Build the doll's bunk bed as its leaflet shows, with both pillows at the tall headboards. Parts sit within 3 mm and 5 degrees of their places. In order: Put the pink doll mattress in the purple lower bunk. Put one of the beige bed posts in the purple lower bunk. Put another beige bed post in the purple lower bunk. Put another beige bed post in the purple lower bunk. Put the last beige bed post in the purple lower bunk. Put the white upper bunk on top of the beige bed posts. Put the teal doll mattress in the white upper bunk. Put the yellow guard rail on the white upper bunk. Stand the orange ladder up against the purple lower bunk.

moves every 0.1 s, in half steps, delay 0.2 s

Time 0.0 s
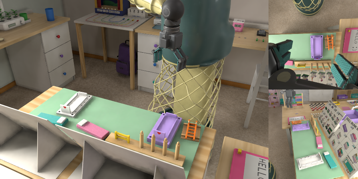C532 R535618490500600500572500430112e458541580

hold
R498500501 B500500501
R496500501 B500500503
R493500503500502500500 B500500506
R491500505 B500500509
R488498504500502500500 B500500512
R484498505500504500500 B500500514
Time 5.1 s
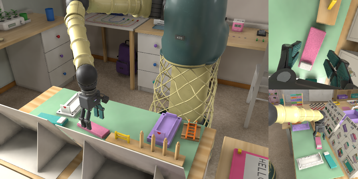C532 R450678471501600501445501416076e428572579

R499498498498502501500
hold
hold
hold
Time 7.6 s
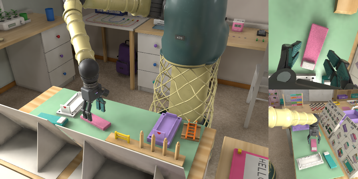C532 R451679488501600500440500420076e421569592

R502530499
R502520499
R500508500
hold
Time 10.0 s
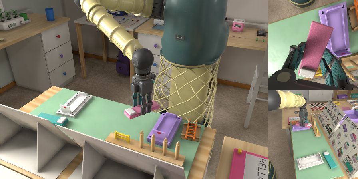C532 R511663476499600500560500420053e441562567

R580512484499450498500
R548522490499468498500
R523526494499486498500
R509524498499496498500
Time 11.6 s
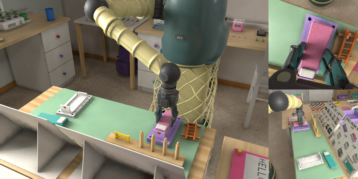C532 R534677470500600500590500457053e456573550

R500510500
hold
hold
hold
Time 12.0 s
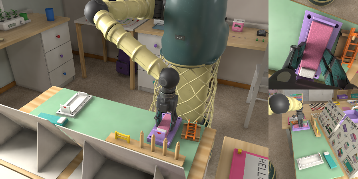C532 R534681470501600499591499457053e456576549

R500500500500500500515
hold
hold
hold
R500498500
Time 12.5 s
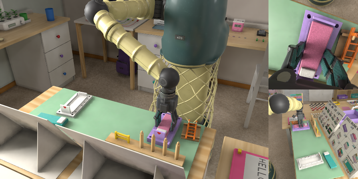C532 R534681470501600499591499457068e456577549

R500486500500502500500
R497466497500506500500
R492432483500518500500
R484406464500534500472
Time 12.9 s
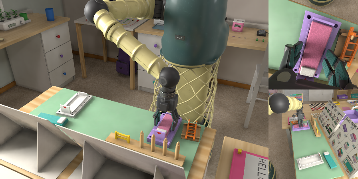C532 R534679470501600499590499456068e455576549

R472404440501558502500
R463420419503578500500
R458450406502592499500
R454480401500598500500
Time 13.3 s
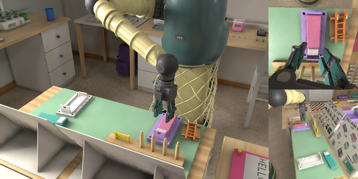C532 R529660460500600500570500428040e457567550

R458502410498588501500
R467512427498570501500
R478514454498548501500
R488514476498526501500
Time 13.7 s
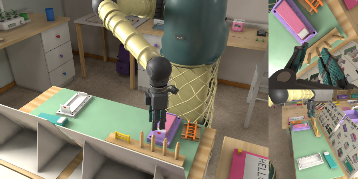C532 R519656440501600500509500400040e466566544

R495510491498510501500
hold
hold
hold
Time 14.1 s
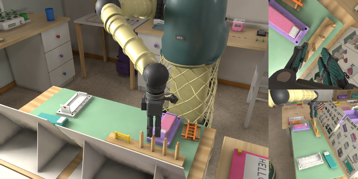C532 R517659435500600500490500400040e470570541

R499508498
R499516498
R499526498
R500530500
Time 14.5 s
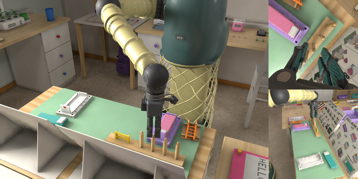C532 R516660435500600500491500400040e470570541

R502536499
R502538499
R501530502
R501518502
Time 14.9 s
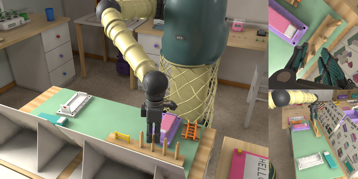C532 R516667434500600500491500400040e471574540

hold
hold
R500500500500500500460
hold
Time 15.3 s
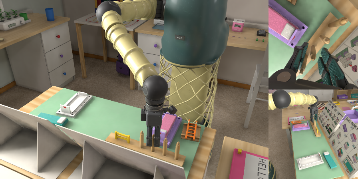C532 R516671434500600500491500400040e471576539

hold
hold
hold
hold
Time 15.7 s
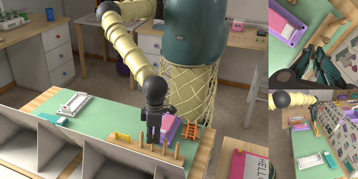C532 R516671434500600500491500400011e471576539

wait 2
R501486502
R501468502
R503438510
R508416522
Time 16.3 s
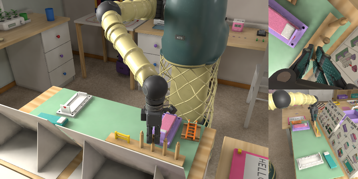C532 R516670434500600500491500400011e470576540

R515422550
R523448579
R531474609
R537490629
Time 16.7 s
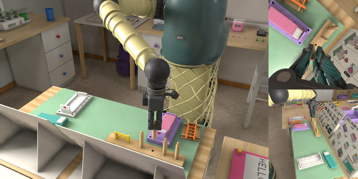C532 R518655440500600499491499400011e467565544

R542498641e456448556
R540502639
R537512629
R533524615
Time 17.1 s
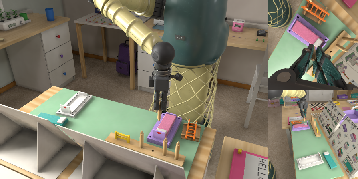C532 R526651467500600499491499400011e456553556

R524546584
R514562553
R509556527
R505536509500500500500
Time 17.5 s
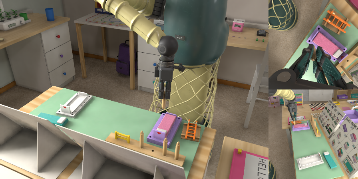C532 R533656491500600499491499400011e451548563

R501516502
hold
hold
hold
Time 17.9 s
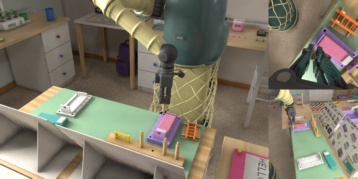C532 R534665494500600500491500400011e451552561

R503500500
R503504500
R502508499
R500510500
R500510500
